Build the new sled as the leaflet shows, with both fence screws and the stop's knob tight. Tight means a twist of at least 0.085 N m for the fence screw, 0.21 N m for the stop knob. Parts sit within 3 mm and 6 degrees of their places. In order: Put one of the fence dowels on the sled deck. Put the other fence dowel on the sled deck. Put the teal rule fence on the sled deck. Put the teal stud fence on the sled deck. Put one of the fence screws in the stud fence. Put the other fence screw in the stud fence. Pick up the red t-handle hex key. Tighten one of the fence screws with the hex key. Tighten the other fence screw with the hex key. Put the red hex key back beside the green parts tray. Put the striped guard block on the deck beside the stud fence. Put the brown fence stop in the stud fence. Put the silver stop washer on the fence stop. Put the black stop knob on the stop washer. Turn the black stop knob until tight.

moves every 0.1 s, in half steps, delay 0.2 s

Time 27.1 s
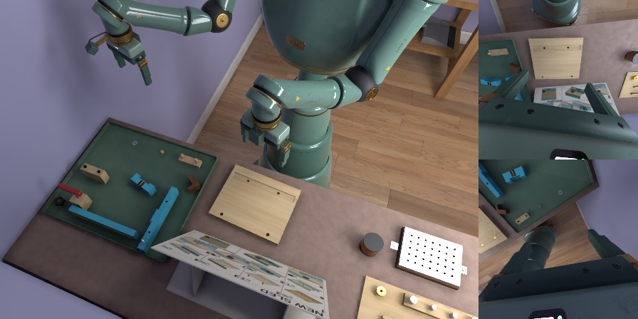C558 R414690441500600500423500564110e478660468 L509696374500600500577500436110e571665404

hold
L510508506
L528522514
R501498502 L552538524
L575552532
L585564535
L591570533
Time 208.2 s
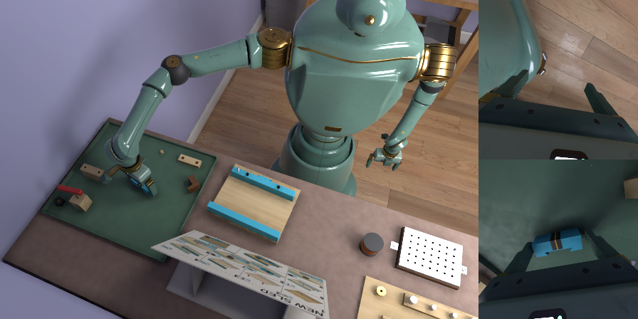C558 R410760384500600499420501560100e444691447 L657869461500600500599500483110e674747485

R500498500500500500460
R500498500500500500460
R500500500500500500490
R501500502500500500490
R501498502500500500490
hold
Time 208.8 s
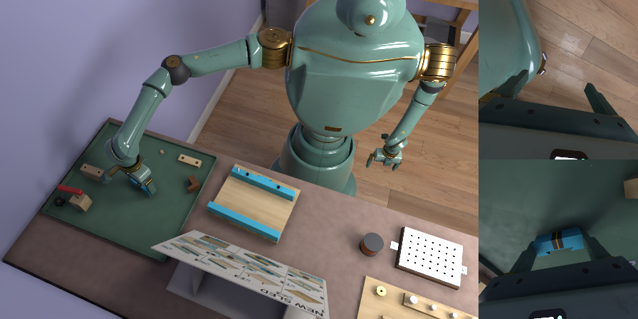C558 R410760384500600499420501560083e444691447 L657869462500600500599500483110e674747485

hold
R500500500
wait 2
R500488500501500502500
R502472499501498502500
R513450500501486502500
R530434500500472500500
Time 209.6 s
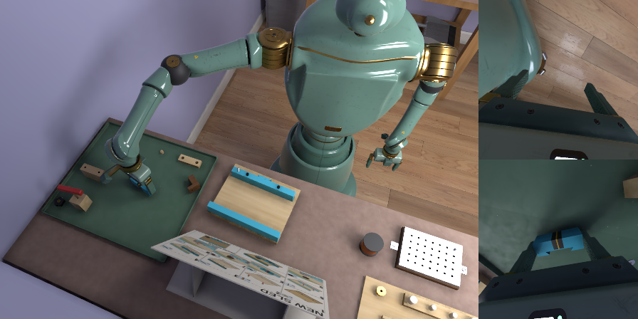C558 R410759384500600500420500560083e444691447 L657869462500600500599500483110e674747485

R551434502500454500500
R569444506502436499500
R580456504502428499500e495484523
R584468504502426499500
R586474508501424497500
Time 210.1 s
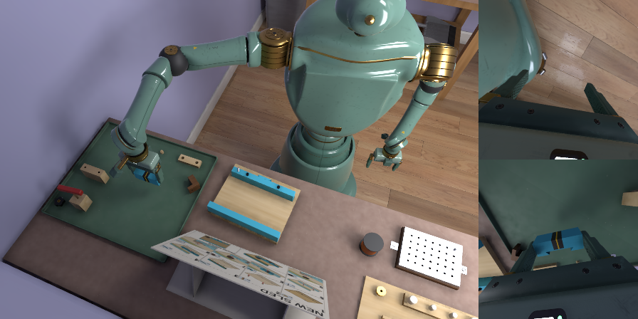C558 R423743384498600499402499522083e443686455 L657869462500600500599500483110e674747485

R586476512501424497500
R585478510502424499500
R588484507502424499500
R589488504502424499500
R586492503502424499500
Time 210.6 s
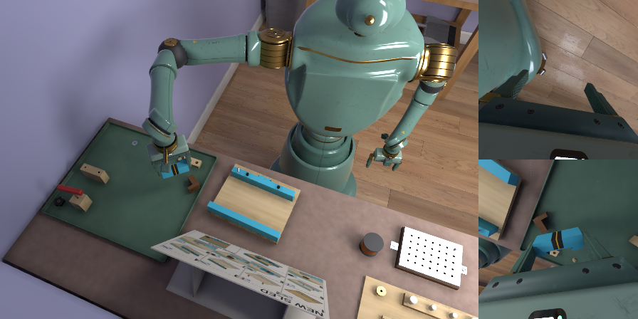C558 R444736386499600499409498459083e442686459 L657869462500600500599500483110e674747485

R583494502502422499500
R582494503501424497500
R583494502501424497500
R583494502500424500500
R583500502500424500500e509488463
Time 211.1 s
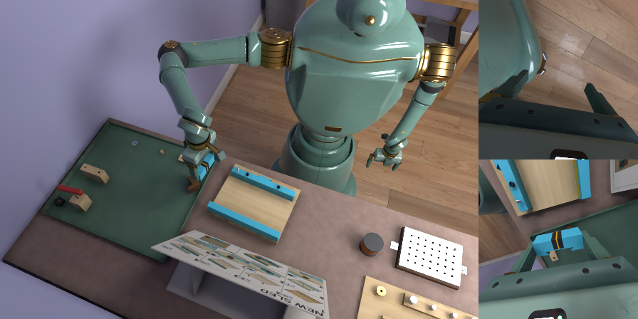C558 R467734386500600499460499408083e443685455 L657869461500600500599500483110e674747485

R582504503502426499500e510492460
R581506506502426499500e513496457
R583508505499426498500e517502452
R583510507499426498500
R583516510500426500500
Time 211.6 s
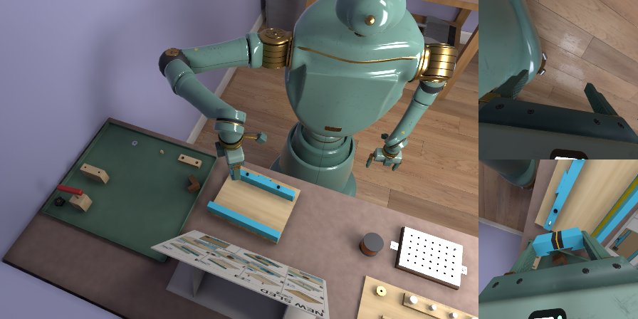C558 R492735387500600500538500408083e446684441 L657868461500600500599500483110e674747485

R578524505500430500500
R567528502501438497500
R547530502501456497500
R527530504499476498500
R513518502499490498500
